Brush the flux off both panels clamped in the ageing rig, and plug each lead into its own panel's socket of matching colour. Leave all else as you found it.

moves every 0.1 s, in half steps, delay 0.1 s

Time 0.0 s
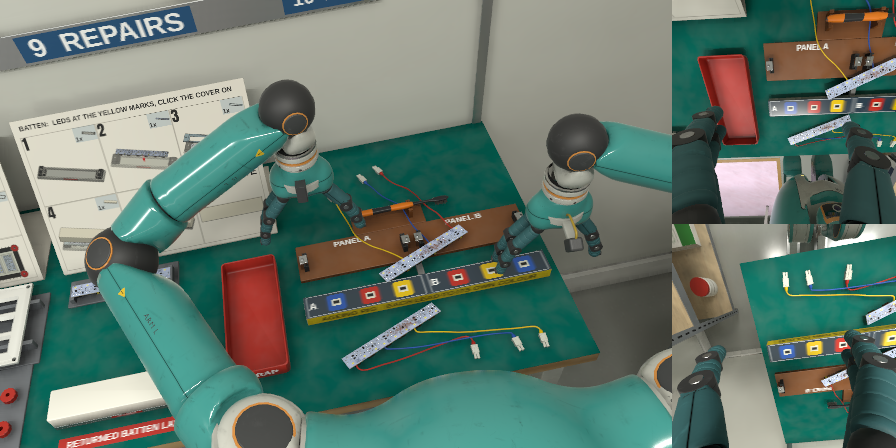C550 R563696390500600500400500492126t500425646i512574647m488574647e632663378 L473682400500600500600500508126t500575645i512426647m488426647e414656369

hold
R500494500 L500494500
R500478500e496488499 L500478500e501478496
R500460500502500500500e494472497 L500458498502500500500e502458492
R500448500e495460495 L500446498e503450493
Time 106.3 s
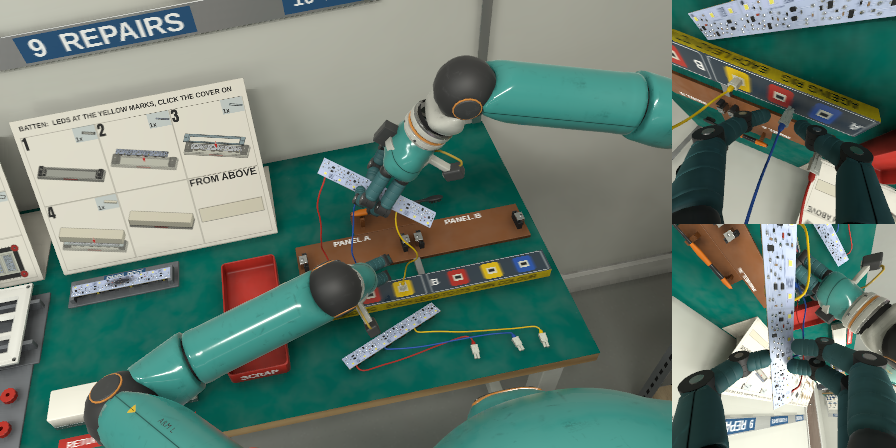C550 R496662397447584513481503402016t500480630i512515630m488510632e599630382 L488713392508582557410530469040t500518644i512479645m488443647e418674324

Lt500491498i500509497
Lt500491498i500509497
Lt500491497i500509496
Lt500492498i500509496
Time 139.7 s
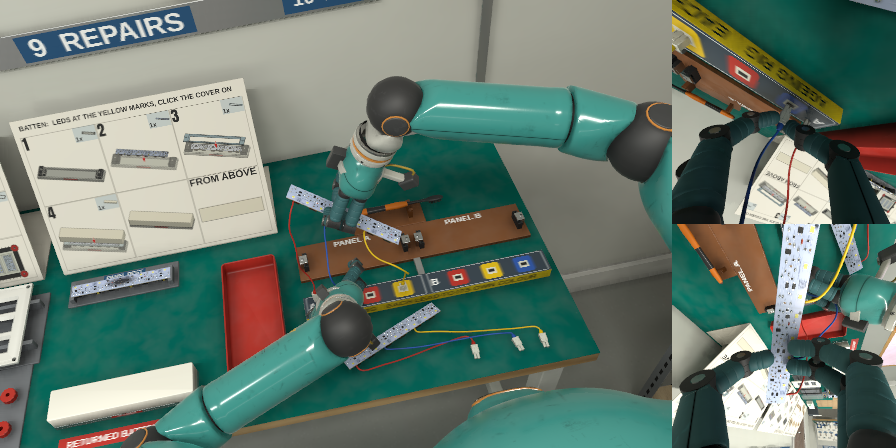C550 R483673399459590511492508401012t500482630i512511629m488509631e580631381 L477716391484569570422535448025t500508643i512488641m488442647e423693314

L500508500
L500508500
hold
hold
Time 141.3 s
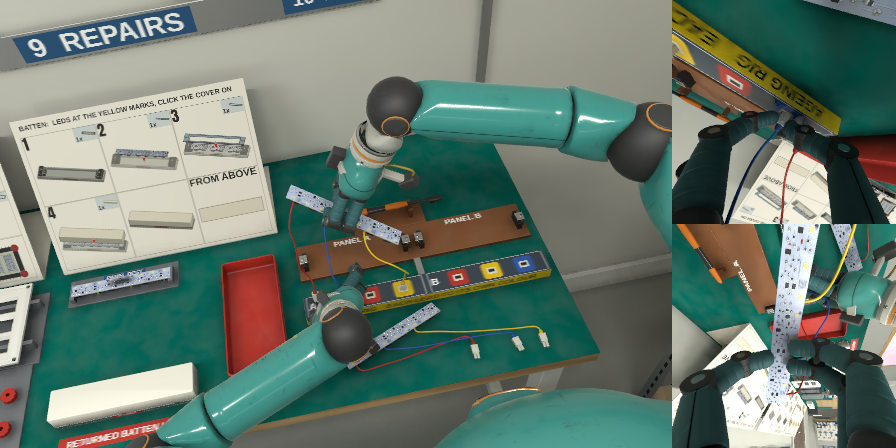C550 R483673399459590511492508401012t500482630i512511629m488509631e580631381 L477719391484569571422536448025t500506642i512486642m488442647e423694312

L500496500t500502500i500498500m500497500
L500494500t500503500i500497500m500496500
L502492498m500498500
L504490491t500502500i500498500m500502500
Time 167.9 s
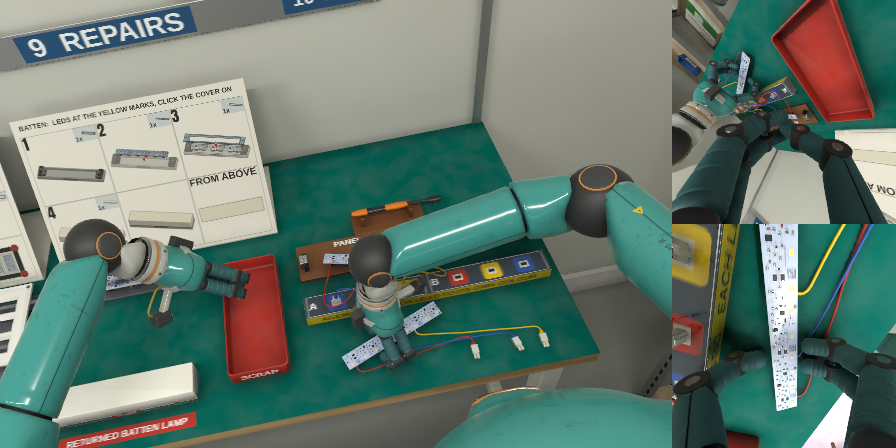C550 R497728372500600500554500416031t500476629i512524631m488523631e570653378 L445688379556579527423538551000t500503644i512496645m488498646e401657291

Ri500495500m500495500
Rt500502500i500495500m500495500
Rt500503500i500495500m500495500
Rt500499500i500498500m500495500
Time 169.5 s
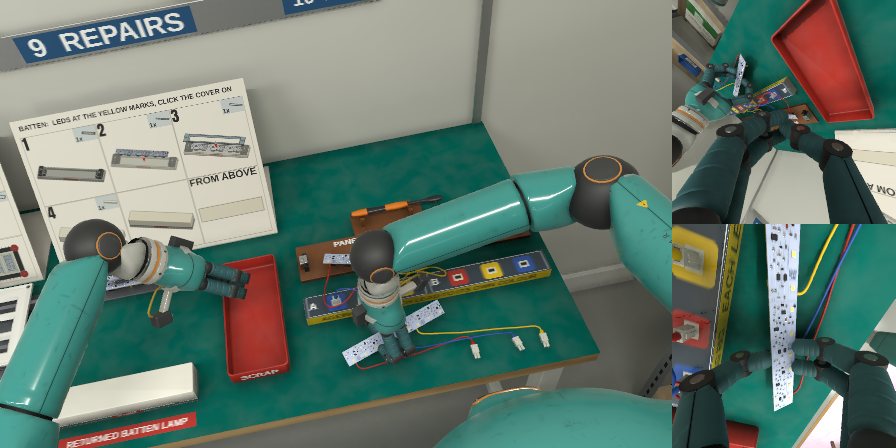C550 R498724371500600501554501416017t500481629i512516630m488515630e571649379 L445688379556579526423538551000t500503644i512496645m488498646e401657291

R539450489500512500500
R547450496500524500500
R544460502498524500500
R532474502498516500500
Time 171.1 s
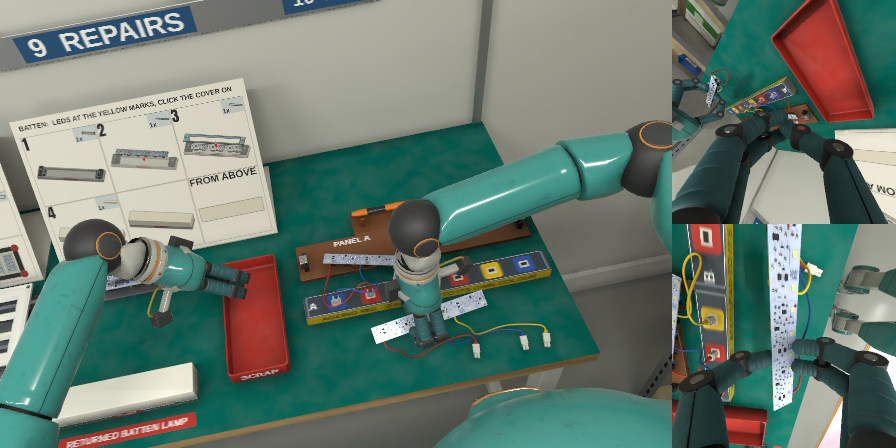C550 R512708369499600501537501407017t500481629i512516630m488514630e585640383 L445688379556579527423538551000t500504643i512495645m488497645e401657291

R539462511499510506500e553474501 Lt500521501i500480501m500479501
R547454512497510506500e563470499
R554444514497512508500e576466495
R560436515499514508500e583470492 Lt500502500
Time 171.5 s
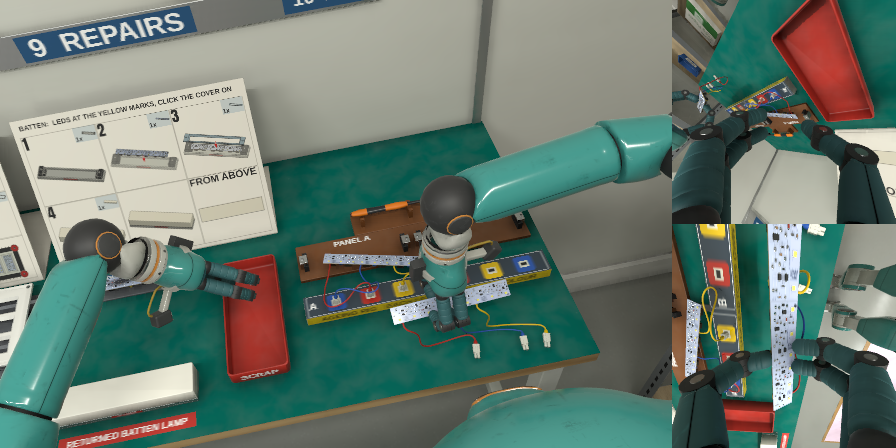C550 R521699371495600500530501405017t500481629i512516630m488514630e597635383 L445688379556578527423538551040t500529646i512472647m488473647e401657291

R558432514498516510500e580468486
R552434513496516509500
R542432516498516510500
R534432516498516510500 L504500501
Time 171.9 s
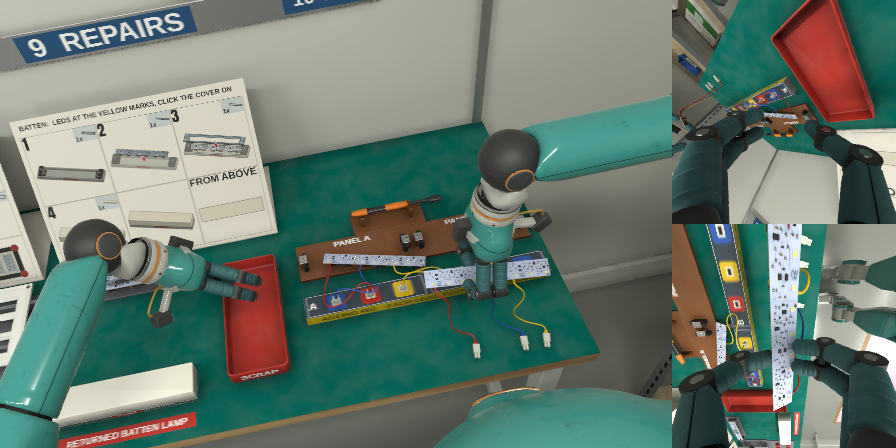C550 R533685375487599499519502402017t500481629i512516630m488514630e615628380 L445688379556578527423538551045t500531646i512470647m488470647e400657291

R527430519498516510500 L522498500500498500500
R520432524500516510500 L547496500500496500500
R511438530500516510500 L573494501500494500500e502496513
R506444536500516512500 L593494502500492500500
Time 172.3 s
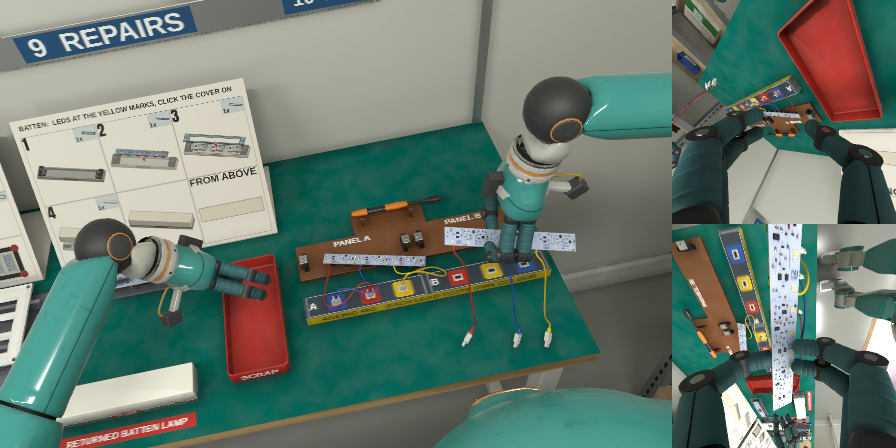C550 R539669379479598501506502400017t500481629i512516631m488514630e625622376 L450687379555579527422538550045t500531646i512470647m488470647e401658292

R502450543500516512500 L599494501500492500500
R499458551500514510500 L601496502500492498500
R495466560503514509500e496492499 L601498504500492498500
R494474568503514509500e492490501 L599500505500490500500
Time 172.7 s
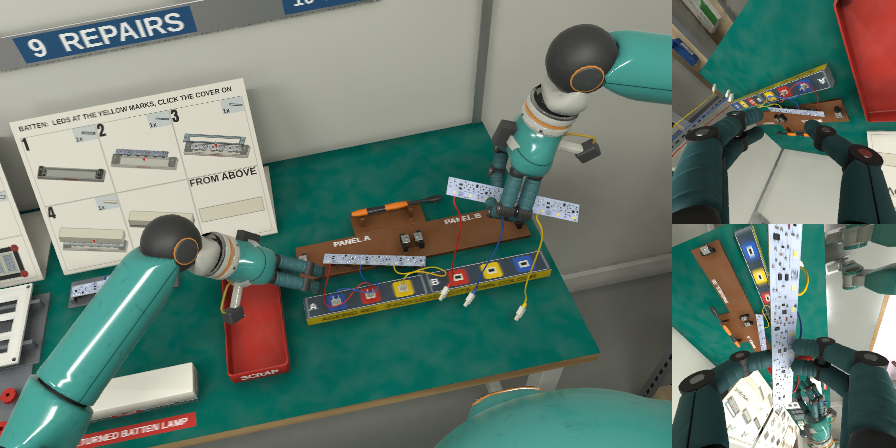C550 R540658388471596504494502400017t500481629i512516631m488514630e628620374 L471686379554579531419538545045t500531646i512470647m488470647e402659299

R494482566501512508500 L598502507500488500500
R495488560501510506500 L598506509500484500500
R495492550503510505500 L597510513500478500500
R495494540503508505500 L597514515500476500500
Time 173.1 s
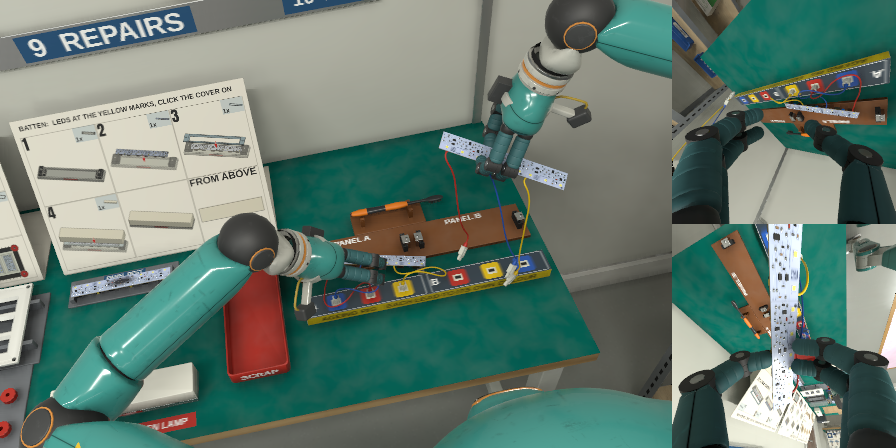C550 R538654403466594507485502401017t500481629i512516631m488514630e626619374 L493687381550579536415537537045t500531646i512470647m488470647e409664315

R497496528501506504500 L597518515500474500500
R498498520 L596520517500474500500
L596520519500474500500
R500500502 L594522521500474500500
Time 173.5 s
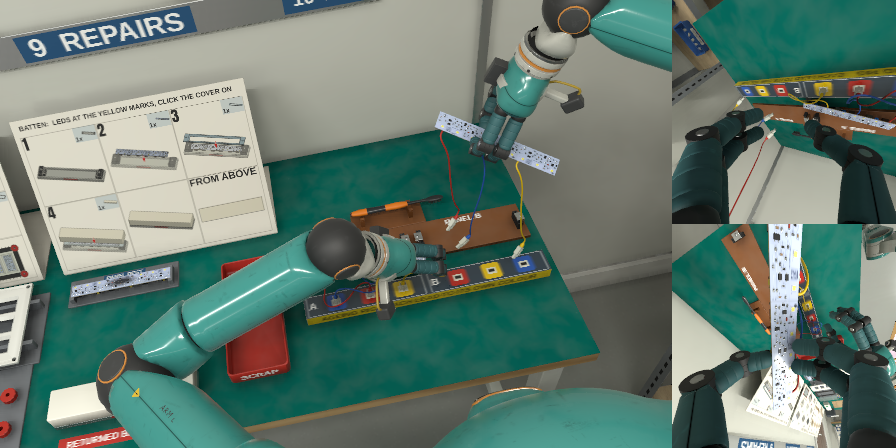C550 R537653410464593509480502402017t500481629i512516631m488514630e624620375 L515691385542579544409537520045t500531646i512470647m488470647e424670334

L596524519500476500500
L593522516498476500500
L573516513500480500500
L547510510500488500500
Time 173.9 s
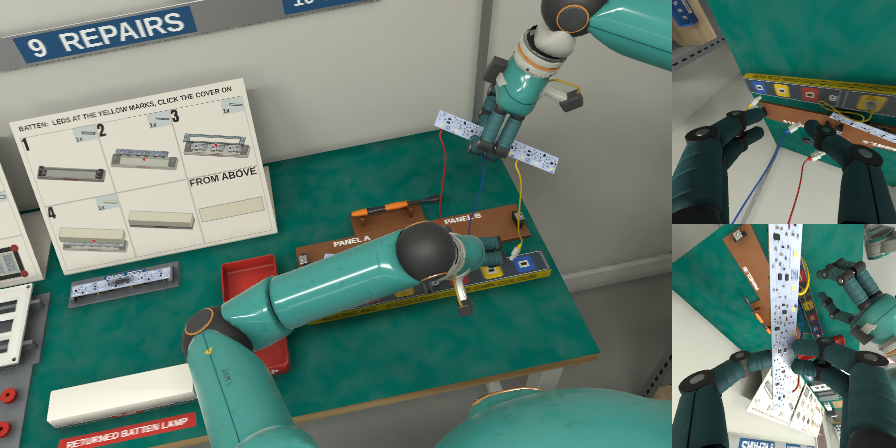C550 R537653410464593510480503402017t500481629i512516631m488514630e624620375 L536696389533580551407537502045t500531646i512470647m488470647e447675348

L523506506500494500500
hold
hold
hold
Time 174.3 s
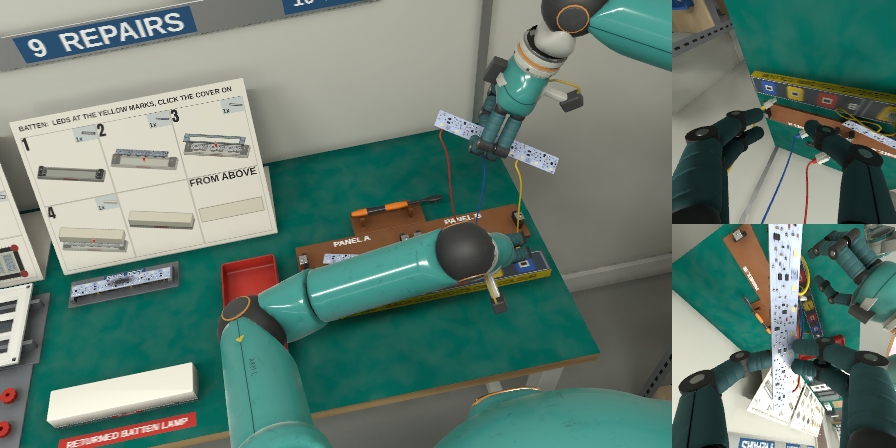C550 R537653410464593510480503402017t500481629i512516631m488514630e624620375 L542697391529580553407537496045t500531646i512470647m488470647e455676351

hold
Lt500501500i500499500m500490501
hold
Lm500490501
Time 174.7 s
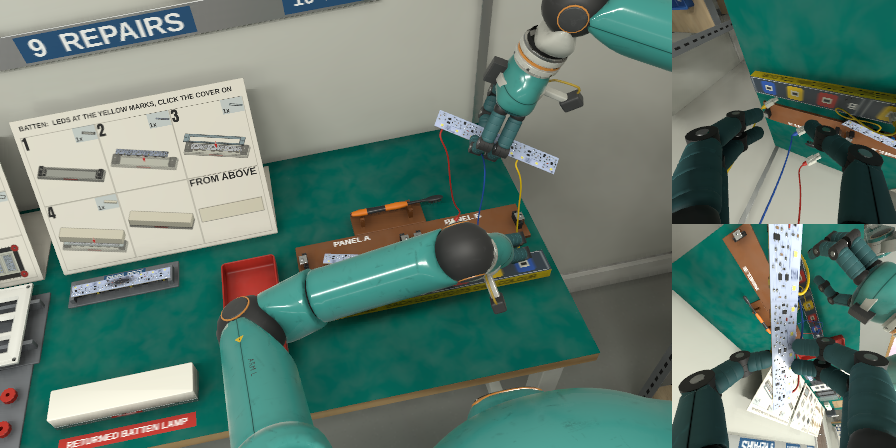C550 R537653410464593510480503402017t500481629i512516631m488514630e624620375 L542697391530579553407537497045t500531646i512470647m488468647e455676351

Lm500490500
Lm500490500
Lm500490500
Lm500490499
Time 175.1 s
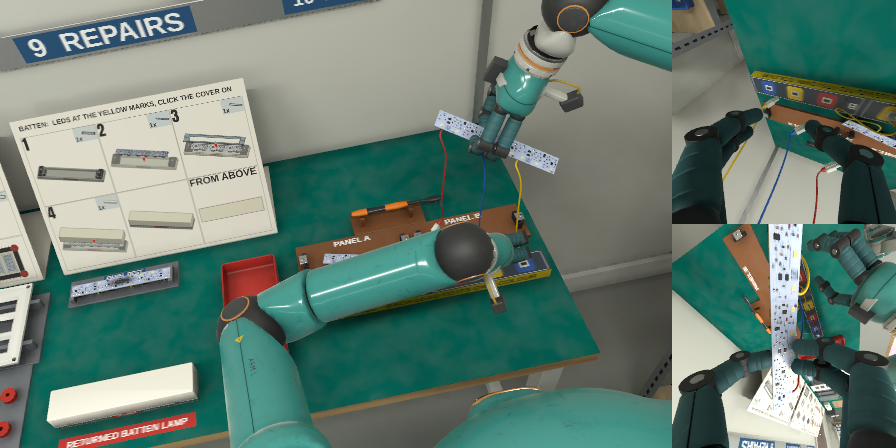C550 R537653410464593510480503402017t500481629i512516631m488514630e624620375 L542697391530579553407537497053t500532646i512469647m488455648e455676351

Lm500491499
Lm500493499
hold
hold
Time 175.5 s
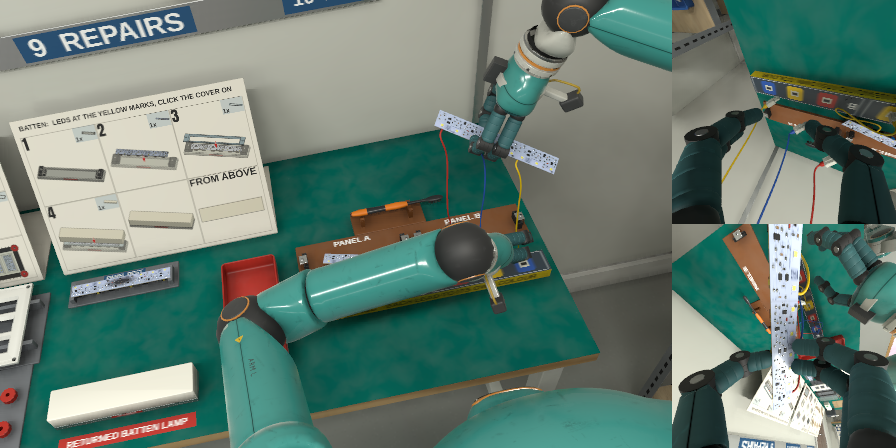C550 R537653410464593510480503402017t500481629i512516631m488514630e624620375 L542697391530579553407537497058t500532645i512469647m488445647e455676351

hold
hold
hold
hold
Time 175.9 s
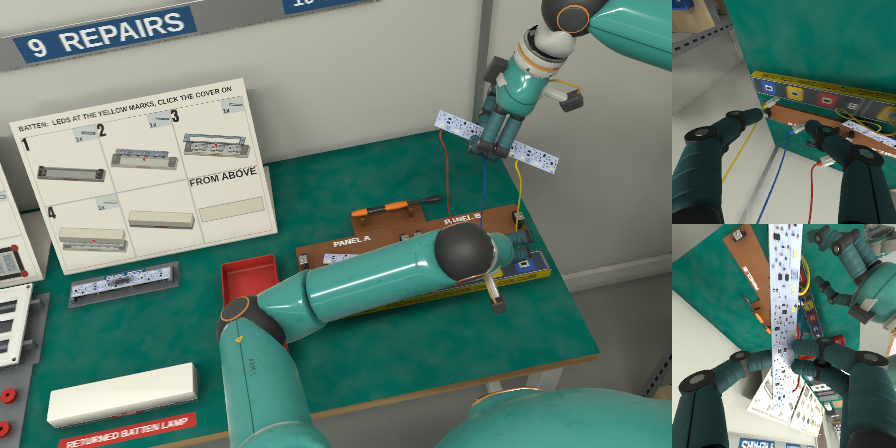C550 R537653410464593510480503402017t500481629i512516631m488514630e624620375 L542697391530579553407537497059t500532645i512469647m488443647e455676351

hold
hold
Rt500502499i500496498m500498499
hold
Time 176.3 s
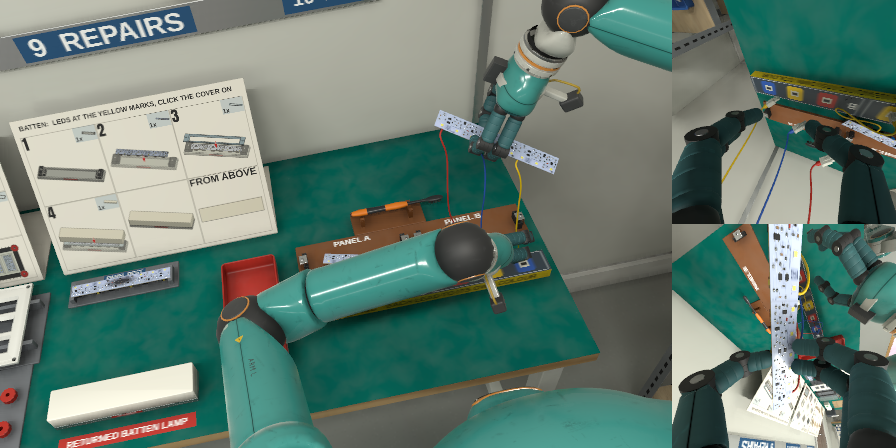C550 R537653410464593510480503402017t500481629i512516631m488514630e624620375 L542697391530579553407537497059t500532645i512469647m488443647e455676351

hold
hold
hold
hold
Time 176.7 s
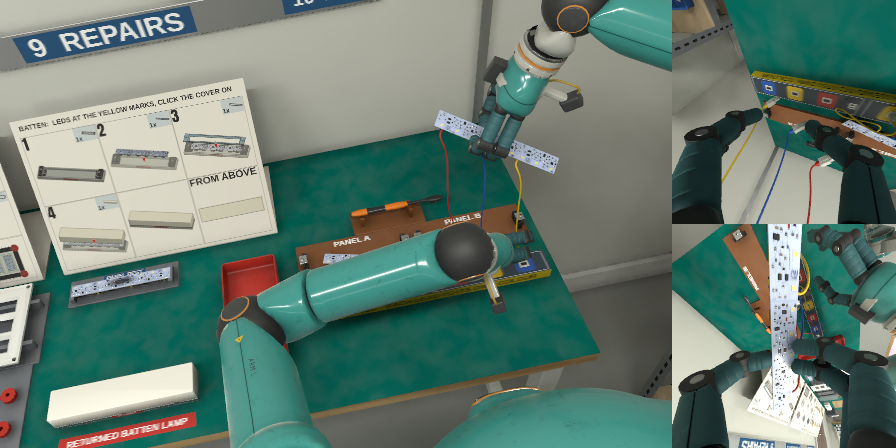C550 R537653410464593510480503402017t500481629i512516631m488514630e624620375 L542697391530579553407537497059t500532645i512469647m488443647e455676351

hold
hold
hold
hold
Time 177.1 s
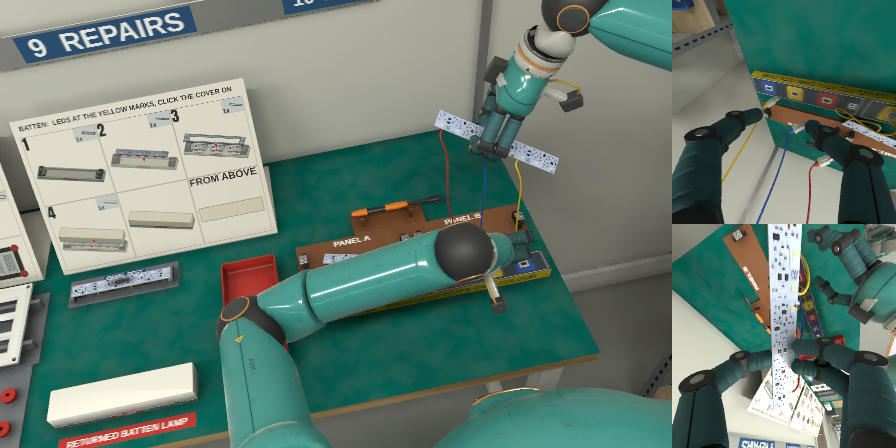C550 R537653410464593510480503402017t500481629i512516631m488514630e624620375 L542697391530579553407537497059t500532645i512469647m488443647e455676351

R502498502500506500500 L504500501503500505500
R503498505502512500500 L508500499506502511500
R507498505502516500500 L512502500509502518500
R509498506502520500500 L514502500511502520500
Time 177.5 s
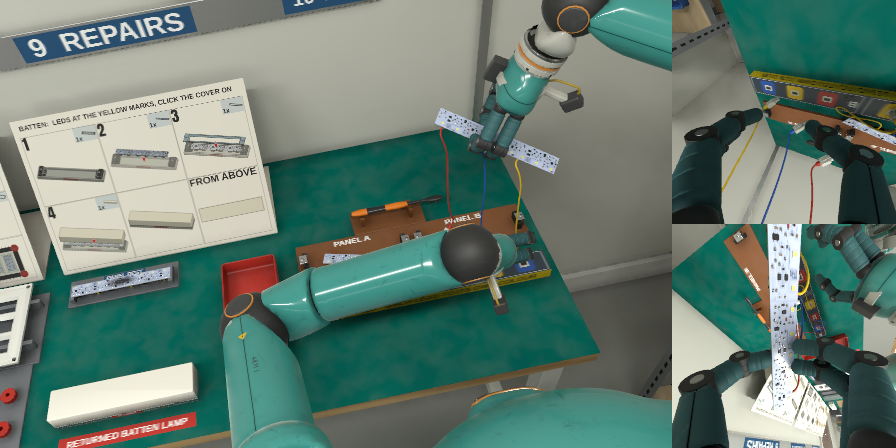C550 R538652411465593512476503403017t500481629i512516631m488514630e624620375 L543697391527579555406533498059t500532645i512469647m488443647e457675352

R513496508504526501500 L516502499510504522500
R514496511504532501500 L516502499510504522500
R516498511504534501500e514484488 L518502499512502522500
R514498511504532501500 L518502501512502524500
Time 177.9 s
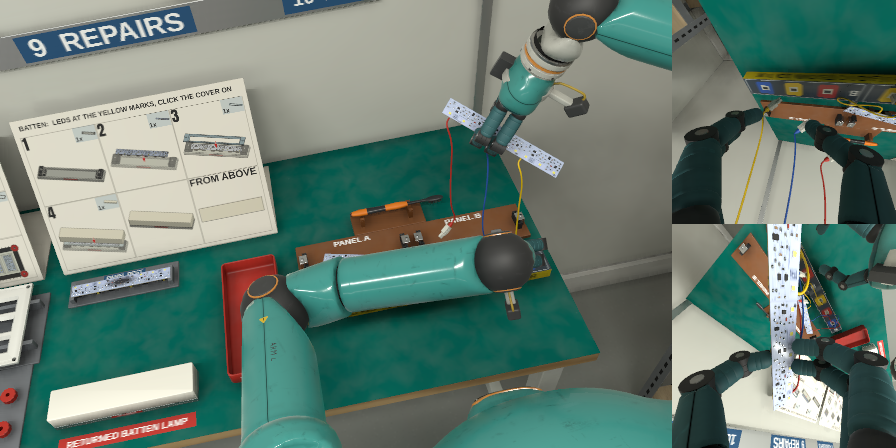C550 R540652413467592521457505410017t500481629i512516631m488514630e626618374 L546698391515578560402517503059t500532645i512469647m488443647e465671356

R514496511504532501500 L518502501512504524500
R514498511504534501500 L518506499512504524500
R514496511504534501500 L518504499512504524500
R514496511504532501500 L518502499512504522500
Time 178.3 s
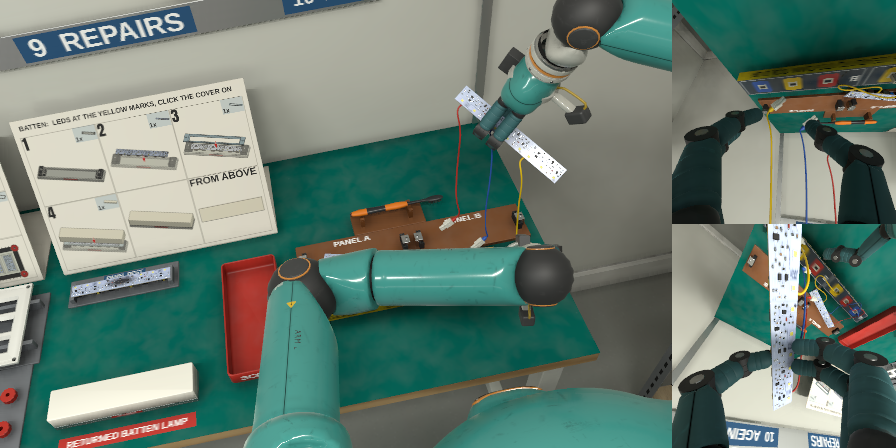C550 R544651415473591531436507424017t500481629i512516631m488514630e628615372 L550698391502574568400498506059t500532646i512469647m488443647e475666359

R514496511504532501500 L516502499512504522500
R512496512504532501500 L516504499512502524500
R512496512504532501500 L516504501512502522500
R514498511504532501500 L514504500509504520500
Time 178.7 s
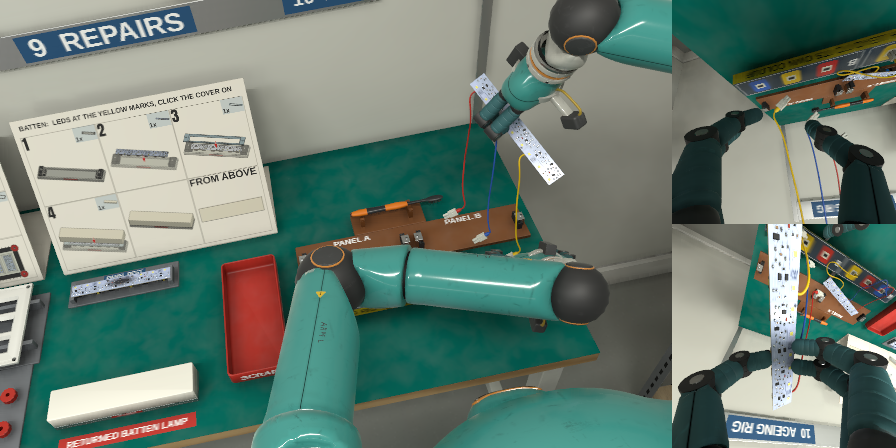C550 R547650418481590540419509442017t500481629i512516631m488514630e627614372 L553699391491566574402479507059t500532645i512469647m488443647e485663360

R511498508504530501500 L510502500507502516500
R509496508504524499500 L508500499506502511500e524482502
R507496507502518498500e494488499 L504500501e513482504
R505500505502512500500
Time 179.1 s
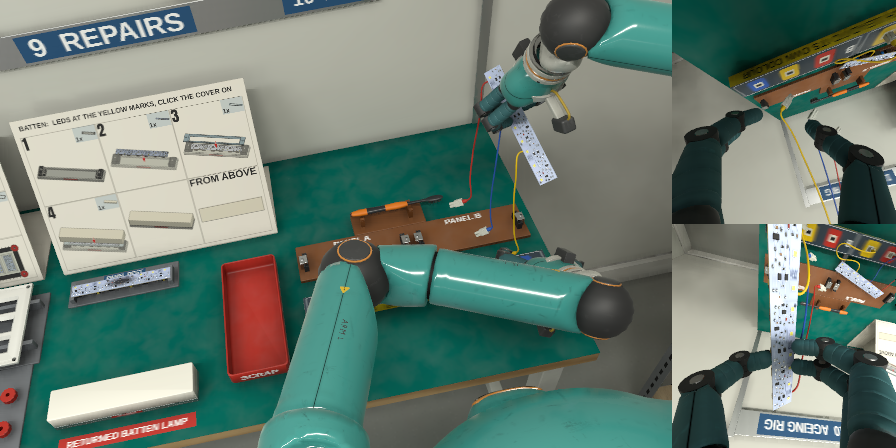C550 R550650420491589546408510462017t500481629i512515631m488515630e625612372 L556699391485560579406467507059t500532646i512469647m488443647e491660360

L500500500500500500500
R502500500500502500500t500504499i500494497m500496499
hold
hold
